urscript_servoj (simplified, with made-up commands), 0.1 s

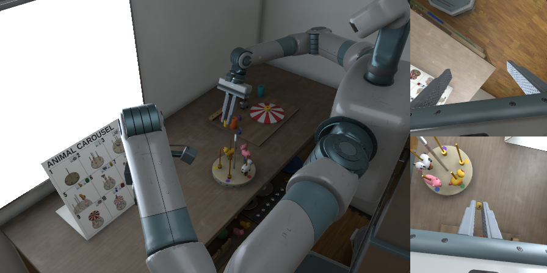R joints 67 53 -77 111 -96 72 -28, 561 -216 903, 5 34 -94, 99 -14 0, 15. L joints 106 86 -79 125 107 -111 75, 384 481 1154, 0 0 -100, -55 83 0, 128. Torso joints 746. Base. Camera 19 877 1818, 39 -67 -63, -86 -50 -1
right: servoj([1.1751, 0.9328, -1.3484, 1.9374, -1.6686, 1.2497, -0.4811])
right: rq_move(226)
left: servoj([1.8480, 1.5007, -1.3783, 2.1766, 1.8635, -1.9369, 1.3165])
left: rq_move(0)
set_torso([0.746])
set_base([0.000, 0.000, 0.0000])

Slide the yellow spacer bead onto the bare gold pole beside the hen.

right: servoj([1.2196, 0.7982, -1.3588, 1.9605, -1.6169, 1.3362, -0.6196])
right: rq_move(240)
left: servoj([1.8481, 1.5017, -1.3782, 2.1766, 1.8637, -1.9363, 1.3156])
set_base([0.000, 0.000, -0.0002])
